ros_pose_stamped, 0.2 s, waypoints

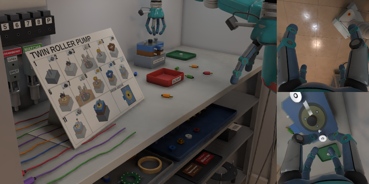R 404 -735 164, -1 0 -100, -50 -87 1, 35, tips 0 -24 123, 24 0 123, 0 24 123, -24 0 123. L 418 280 265, 0 0 -100, 0 -100 0, 126, tips 0 73 123, 73 0 123, 0 -73 123, -73 0 123. Base. Camera 809 845 484, -18 -91 -37, -98 19 1
right_pose: {position: {x: 0.4036, y: -0.7353, z: 0.1636}, orientation: {x: 0.966, y: -0.257, z: -0.004, w: 0.002}}
right_gripper: {position: 0.0348}
right_thumb: {thumb_x: 0.0000, thumb_y: -0.0241, thumb_z: 0.1231}
right_index: {index_x: 0.0243, index_y: 0.0000, index_z: 0.1231}
right_middle: {middle_x: 0.0000, middle_y: 0.0242, middle_z: 0.1232}
right_ring: {ring_x: -0.0243, ring_y: 0.0000, ring_z: 0.1229}
left_pose: {position: {x: 0.4183, y: 0.2801, z: 0.2655}, orientation: {x: 1.000, y: 0.001, z: -0.001, w: 0.000}}
left_gripper: {position: 0.1261}
left_thumb: {thumb_x: 0.0000, thumb_y: 0.0727, thumb_z: 0.1231}
left_index: {index_x: 0.0728, index_y: 0.0000, index_z: 0.1231}
left_middle: {middle_x: 0.0000, middle_y: -0.0728, middle_z: 0.1231}
left_ring: {ring_x: -0.0728, ring_y: 0.0000, ring_z: 0.1231}
base: {forward: 0.0000, left: 0.0000, turn_left: 0.000}

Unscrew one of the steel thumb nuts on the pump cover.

right_pose: {position: {x: 0.4023, y: -0.7359, z: 0.1492}, orientation: {x: 0.967, y: -0.256, z: -0.004, w: 0.002}}
right_gripper: {position: 0.0341}
right_thumb: {thumb_x: 0.0000, thumb_y: -0.0244, thumb_z: 0.1227}
right_index: {index_x: 0.0247, index_y: 0.0000, index_z: 0.1232}
right_middle: {middle_x: 0.0000, middle_y: 0.0247, middle_z: 0.1232}
right_ring: {ring_x: -0.0247, ring_y: 0.0000, ring_z: 0.1232}
left_pose: {position: {x: 0.4189, y: 0.2799, z: 0.2652}, orientation: {x: 1.000, y: 0.000, z: -0.001, w: 0.000}}
base: {forward: -0.0005, left: 0.0001, turn_left: -0.001}
